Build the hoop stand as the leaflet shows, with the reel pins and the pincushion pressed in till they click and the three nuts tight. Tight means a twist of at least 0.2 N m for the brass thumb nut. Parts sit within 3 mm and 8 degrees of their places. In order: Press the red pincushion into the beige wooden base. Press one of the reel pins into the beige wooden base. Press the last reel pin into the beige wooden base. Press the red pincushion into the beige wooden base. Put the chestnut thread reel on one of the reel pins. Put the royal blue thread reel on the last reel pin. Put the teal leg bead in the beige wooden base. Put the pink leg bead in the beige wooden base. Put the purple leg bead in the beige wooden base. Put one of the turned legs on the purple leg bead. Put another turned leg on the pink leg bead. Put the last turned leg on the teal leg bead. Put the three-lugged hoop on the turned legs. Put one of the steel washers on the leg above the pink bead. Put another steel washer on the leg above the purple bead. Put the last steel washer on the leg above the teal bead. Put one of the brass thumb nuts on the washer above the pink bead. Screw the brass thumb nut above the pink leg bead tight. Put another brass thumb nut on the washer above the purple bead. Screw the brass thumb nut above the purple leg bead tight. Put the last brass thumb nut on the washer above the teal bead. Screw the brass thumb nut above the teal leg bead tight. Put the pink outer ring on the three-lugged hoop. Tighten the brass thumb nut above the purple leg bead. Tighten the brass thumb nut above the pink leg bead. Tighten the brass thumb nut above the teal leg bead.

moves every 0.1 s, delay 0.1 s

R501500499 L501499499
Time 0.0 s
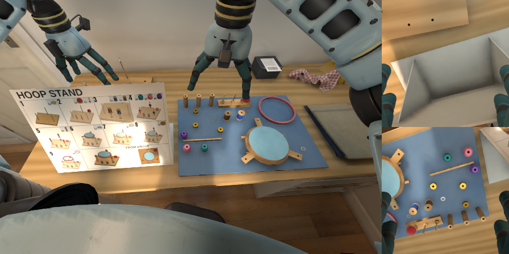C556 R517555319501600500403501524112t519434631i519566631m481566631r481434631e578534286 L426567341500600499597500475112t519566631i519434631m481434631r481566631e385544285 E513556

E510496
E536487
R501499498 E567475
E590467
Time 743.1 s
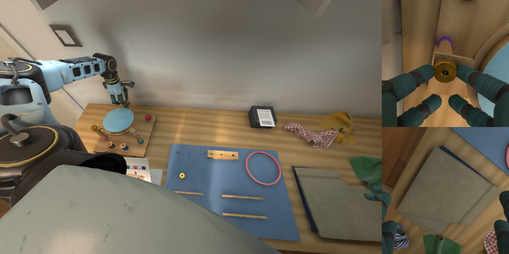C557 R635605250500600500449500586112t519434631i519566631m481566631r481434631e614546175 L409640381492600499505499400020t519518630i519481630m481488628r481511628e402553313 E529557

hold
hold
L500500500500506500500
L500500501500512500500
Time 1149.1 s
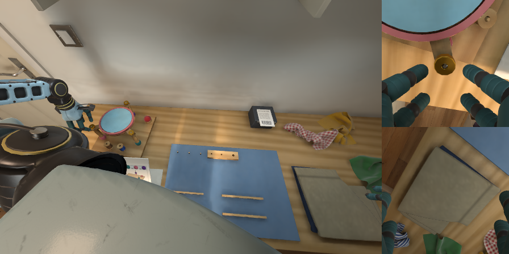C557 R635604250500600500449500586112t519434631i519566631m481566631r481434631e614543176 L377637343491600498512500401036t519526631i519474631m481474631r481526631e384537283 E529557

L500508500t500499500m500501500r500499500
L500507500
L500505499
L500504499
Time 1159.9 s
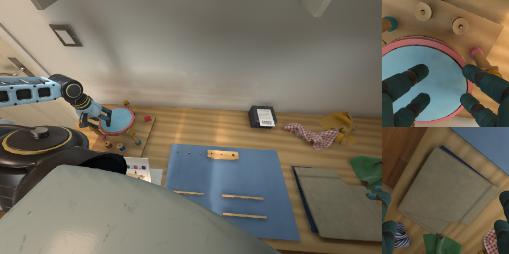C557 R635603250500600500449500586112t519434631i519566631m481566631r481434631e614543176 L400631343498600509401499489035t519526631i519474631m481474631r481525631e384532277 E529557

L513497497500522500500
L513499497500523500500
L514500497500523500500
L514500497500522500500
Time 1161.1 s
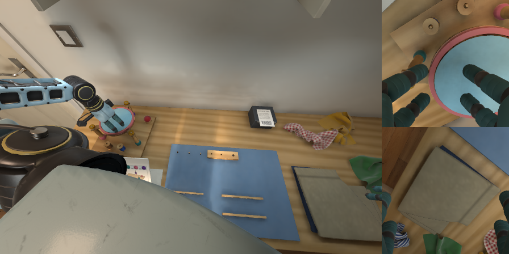C557 R635604250500600500449500586112t519434631i519566631m481566631r481434631e614543176 L416631340506600507426499568036t519526631i519474631m481474631r481525631e384534279 E529557

L512501496500523500500
L512500496500522500500
L512500496500522500500
L513501496500522500500
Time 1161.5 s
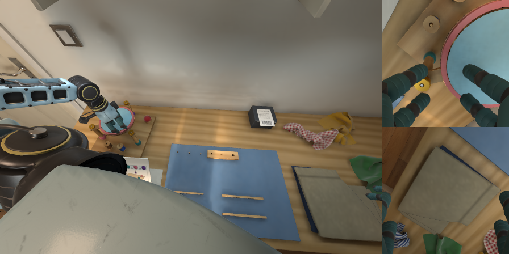C557 R635604250500600500449500586112t519434631i519566631m481566631r481434631e614543176 L420631339507600505449499586036t519526631i519474631m481474631r481525631e384534280 E529557

L513501496500523500500
L513501496500523500500
L513500496500522500500
L513500496500522500500
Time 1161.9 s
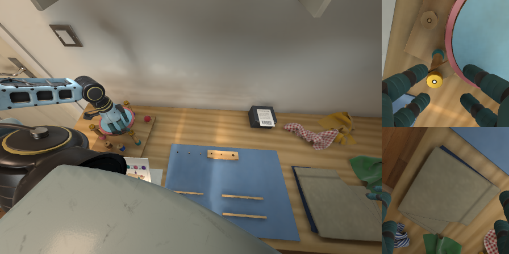C557 R635604250500600500449500586112t519434631i519566631m481566631r481434631e614543176 L425631338508600503475499597036t519526631i519474631m481474631r481525631e384535283 E529557

L513500496500522499500
L513500496500522499500
L513501496500522500500
L512503496500519500500
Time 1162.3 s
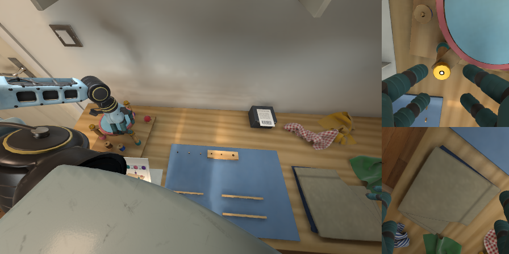C557 R635604250500600500449500586112t519434631i519566631m481566631r481434631e614543176 L430632337509600500503499600036t519526631i519474631m481474631r481525631e385536285 E529557

L510506497500516500500
L506508497500511500500
L504509498500507500500
L501508498
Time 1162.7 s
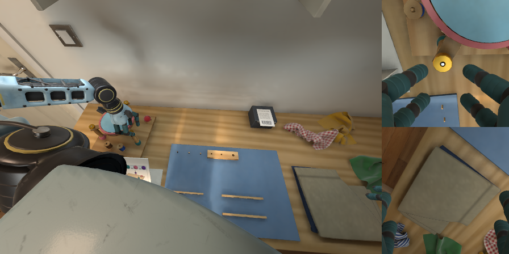C557 R635604250500600500449500586112t519434631i519566631m481566631r481434631e614543176 L435633336509600498524500597036t519526631i519474631m481474631r481525631e386538288 E529557

L500506498
hold
hold
hold
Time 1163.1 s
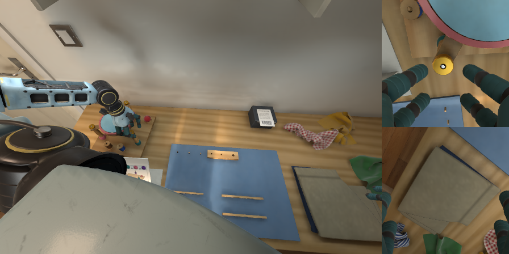C557 R635604250500600500449500586112t519434631i519566631m481566631r481434631e614543176 L435636335509600498526500596036t519526631i519474631m481474631r481525631e386539289 E529557

L500502499
L501505498i500501500
L501508498
L501509498t500499500
L500509498
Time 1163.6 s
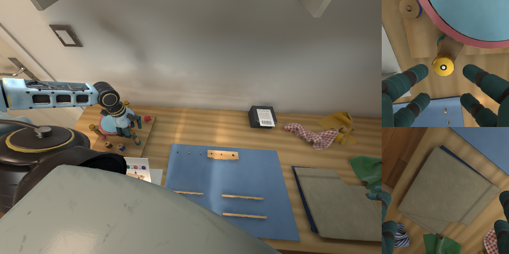C557 R635604250500600500449500586112t519434631i519566631m481566631r481434631e614543176 L435638335509600498526500596036t519526631i519474631m481474631r481525631e386539290 E529557

L500508498
L499506499
L499504499
hold
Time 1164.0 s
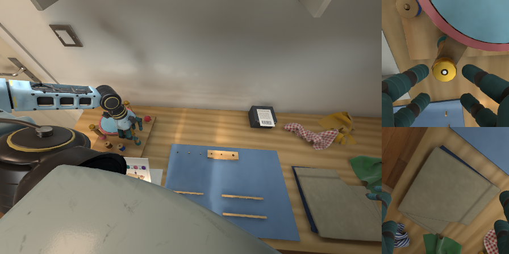C557 R635604250500600500449500586112t519434631i519566631m481566631r481434631e614543176 L435641335509600498526500597034t519525631i519475631m481474631r481525631e387540291 E529557

L500501499
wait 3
L499500499
L499500498
hold
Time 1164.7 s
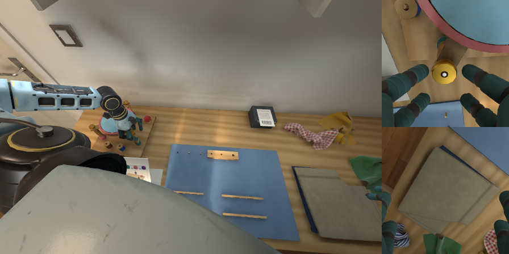C557 R635604250500600500449500586112t519434631i519566631m481566631r481434631e614543176 L435641335509600498526500597034t519525631i519475631m481474631r481525631e387541292 E529557

hold
hold
Lt500494500i500505500m500505500r500495500
hold
Lt500494500i500505500m500505500r500495500
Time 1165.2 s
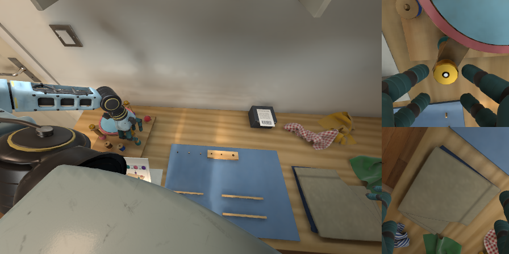C557 R635604250500600500449500586112t519434631i519566631m481566631r481434631e614543176 L435642335509600498526500597032t519524631i519476631m481475631r481525631e387541292 E529557

Lt500494500i500505500m500505500r500495500
Lt500499500i500505500m500505500r500495500
Lt500500499i500501500m500505500r500495500
Lm500505500r500495500
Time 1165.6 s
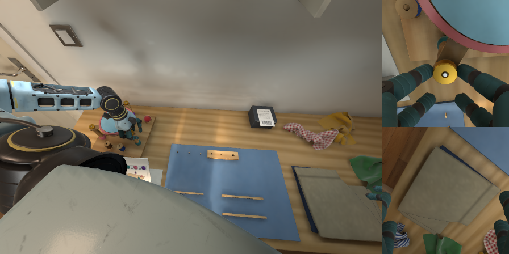C557 R635604250500600500449500586112t519434631i519566631m481566631r481434631e614543176 L435641335509600498526500597023t519519632i519480632m481482631r481518631e387540292 E529557

Lm500505500r500495500
Lm500505500r500495500
Lm500505500r500495500
Lm500505500r500495500
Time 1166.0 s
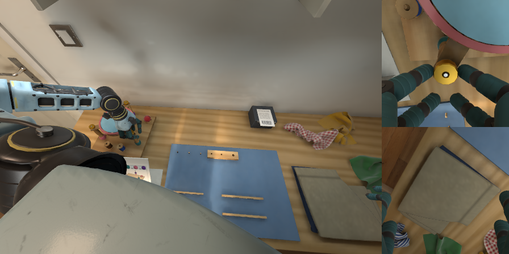C557 R635604250500600500449500586112t519434631i519566631m481566631r481434631e614543176 L435642335509600498526500597024t519520631i519480632m481487631r481513631e387541292 E529557

Lm500505500r500495500
Lm500505500r500495500
Lt500498499i500504499m500502499r500498499
Lt500494498i500509497m500506497r500494497
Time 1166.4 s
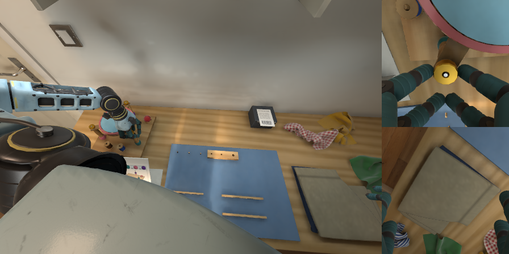C557 R635604250500600500449500586112t519434631i519566631m481566631r481434631e614543176 L435642335509600498526500597024t519520631i519480632m481493631r481507631e387541292 E529557

Lt500491497i500515495m500511494r500489494
Lt500490497i500516494m500513493r500487493
hold
hold
Lt500485495i500524490m500520489r500480489
Lt500484494i500524489m500520488r500480488
Lt500490497i500516494m500513494r500487494
hold
L499500499
Lm500513493r500487493
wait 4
L499500500
hold
hold
L499500499500504500500t500486495i500522491m500518490r500482490
L499500499500507500500t500484493i500525488m500521487r500479487
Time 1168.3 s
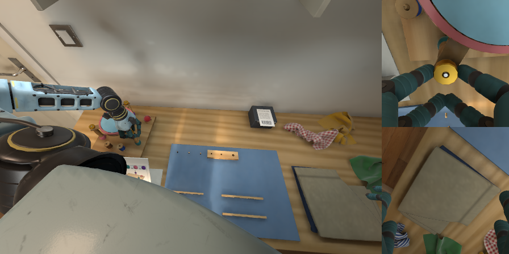C557 R635604250500600500449500586112t519434631i519566631m481566631r481434631e614543176 L435642335509600498526500597020t519519631i519482631m481494630r481505630e387541292 E529557

L499500499500507500500t500482492i500528486m500524485r500476485
Lt500480491i500531483m500526482r500474482
Lt500479491i500534481m500529480r500471480
L498500500
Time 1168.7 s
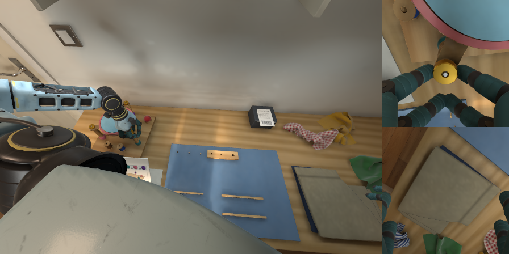C557 R635604250500600500449500586112t519434631i519566631m481566631r481434631e614543176 L435642334509600497533500594019t519517630i519482631m481495630r481505630e387541292 E529557

hold
hold
L497500500501502500500
L497500500501504500500
L497500500500504500500
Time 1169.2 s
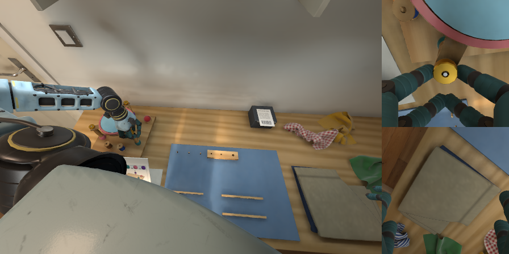C557 R635604250500600500449500586112t519434631i519566631m481566631r481434631e614543176 L435642334509600497534500594019t519517630i519482631m481495630r481505630e387541292 E529557

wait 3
Lt500484494i500527487m500522486r500478486
Lt500494498i500510497m500508496r500492496
Lt500501500i500499500m500499500r500501500
L498500500t500503500i500497500m500497500r500503500
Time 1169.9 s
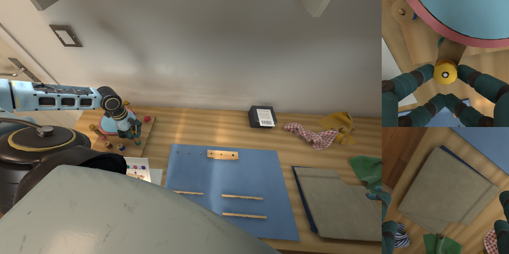C557 R635604250500600500449500586112t519434631i519566631m481566631r481434631e614543176 L435642334508600497537500593020t519518630i519482631m481495630r481505630e387541292 E529557

Lt500505500i500496500m500495500r500505500
Lt500510500i500492499m500484500r500516500
Lt500507501i500494500m500484501r500516501
Lt500501501i500498500
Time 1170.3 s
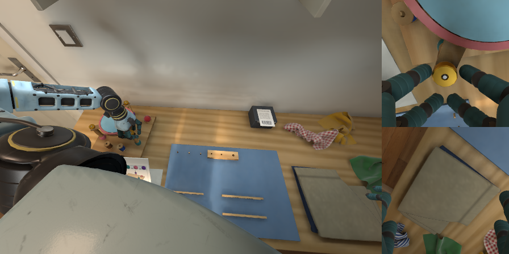C557 R635604250500600500449500586112t519434631i519566631m481566631r481434631e614543176 L435642334508600497537500593031t519524630i519477631m481488630r481512630e387541292 E529557

Li500501500
Lm500497500r500503500
hold
hold
L500499499500497500500
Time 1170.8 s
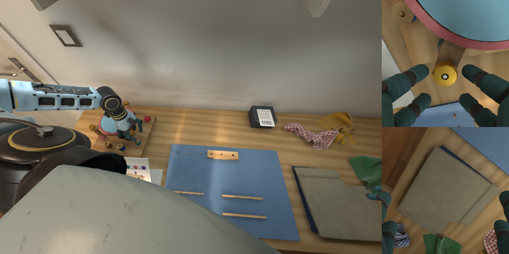C557 R635604250500600500449500586112t519434631i519566631m481566631r481434631e614543176 L435642334508600497537500593034t519525631i519474631m481476631r481524631e387541292 E529557

L500499500500493500500
L500499500501491500500
L500499500501491500500
L500499500500493500500
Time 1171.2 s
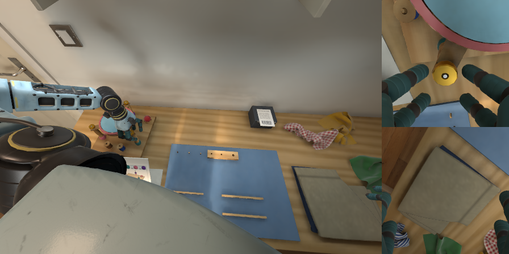C557 R635604250500600500449500586112t519434631i519566631m481566631r481434631e614543176 L435642335509600498531500595034t519525631i519475631m481475631r481525631e387540292 E529557

hold
hold
hold
Lt500495500i500505500m500504500r500495500
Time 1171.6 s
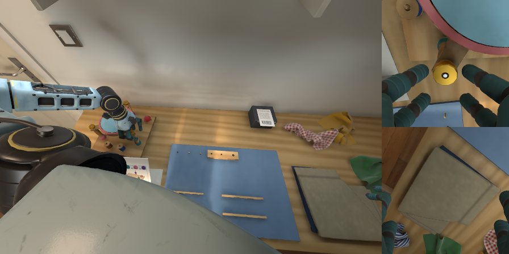C557 R635604250500600500449500586112t519434631i519566631m481566631r481434631e614543176 L435641335509600498525500597034t519525631i519475631m481475631r481525631e387540292 E529557

hold
Lt500494500i500505500m500504500
Lt500494500i500505500m500504500r500496500
Lt500494500i500505500m500504500r500496500
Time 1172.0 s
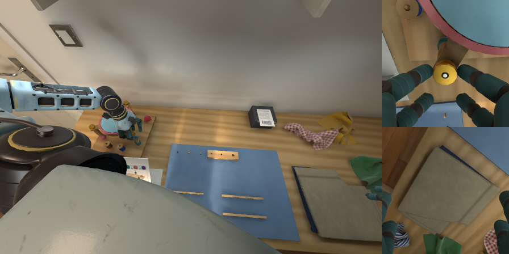C557 R635604250500600500449500586112t519434631i519566631m481566631r481434631e614543176 L435641335509600498525500597024t519520631i519479631m481479631r481520631e387540292 E529557

Lt500500499i500500499m500504500r500496500
Li500500499m500504500r500496500
Lm500504500r500496500
Lm500504500r500496500
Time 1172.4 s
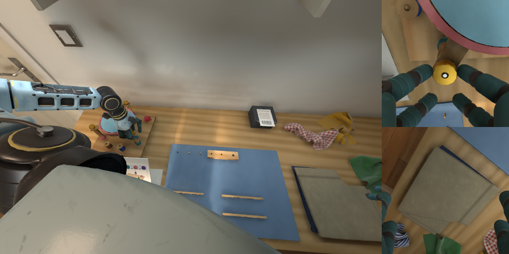C557 R635604250500600500449500586112t519434631i519566631m481566631r481434631e614543176 L435641335509600498525500597024t519520631i519479631m481484631r481516631e387540292 E529557

Lm500504500r500496500
Lt500501500i500499500m500504500r500496500
Lm500504500r500496500
Lm500504500r500496500
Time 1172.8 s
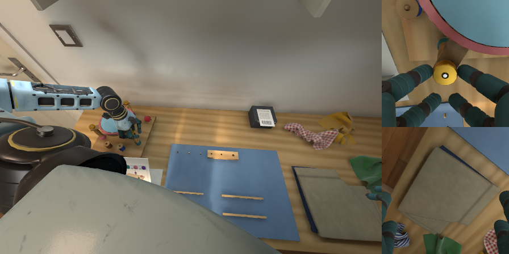C557 R635604250500600500449500586112t519434631i519566631m481566631r481434631e614543176 L435642335509600498525500597025t519520631i519479631m481488631r481511631e387540292 E529557

Lm500504500r500496500
Lm500504500r500496500
Lm500504500r500496500
Lt500498500i500503500m500502499r500498499
Lt500494498i500509497m500508496r500492496
